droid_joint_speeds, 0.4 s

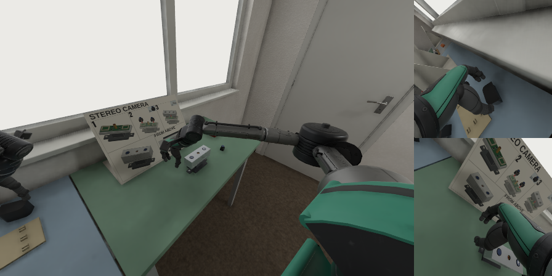R joints 86 63 -84 111 61 -55 38, 548 -199 105, 0 1 -100, 95 30 0, 42, tips 15 18 124, 23 75 126, 6 75 125, -10 40 66, -22 39 59. L joints 94 22 -99 50 59 -93 113, 661 281 69, 0 0 -100, -12 -99 0, 70, tips 15 -4 124, 24 -89 126, 7 -89 125, -10 -41 66, -21 -40 59. Torso joints 219. Base. Camera 145 -53 508, 66 -51 -55, -57 -82 9

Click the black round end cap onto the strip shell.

[0.00, 0.00, 0.00, 0.00, 0.00, 0.00, 0.00, 0.57, 0.000, 0.000, 0.000, 0.000, 0.000, 0.000, 0.000, 0.000, 0.000, 0.000, 0.000, 0.000, 0.000, 0.000, 0.000, -0.05, -0.06, 0.00, -0.10, -0.01, 0.03, 0.00, 0.26, 0.000, 0.000, 0.000, 0.000, 0.000, 0.000, 0.000, 0.000, 0.000, 0.000, 0.000, 0.000, 0.000, 0.000, 0.000, 0.000, 0.000, 0.000, 0.000]
